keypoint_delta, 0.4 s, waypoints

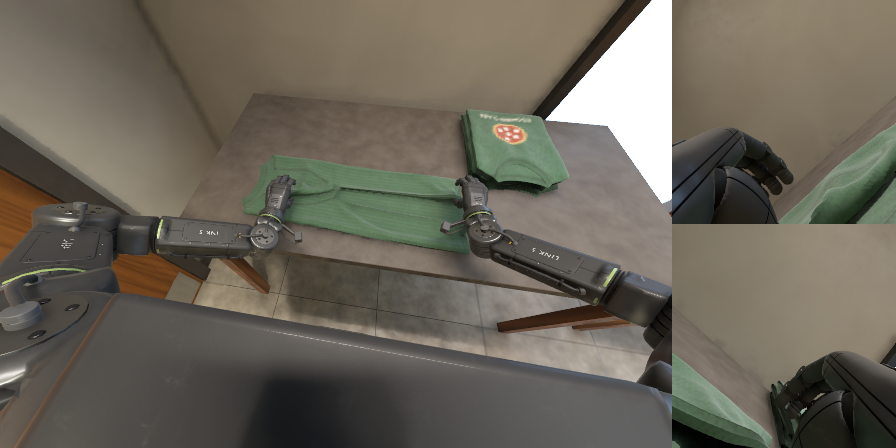R 363 531 418, 11 74 66, 12 -67 73, 36, tips 13 15 104, 18 63 105, 3 63 105, -10 63 102, -23 65 92. L -133 529 420, 12 68 72, -11 73 -67, 36, tips 13 -15 105, 18 -64 105, 3 -63 105, -10 -64 102, -23 -65 92. Base. Camera 585, 0 86 50, 100 0 0

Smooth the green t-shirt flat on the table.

R497479494496514476498517489t500500500i500500500m500501499r500500500l500500500 L499476496494520469496524486t500500500i500500500m500500500r499500501l500500500 B500500500
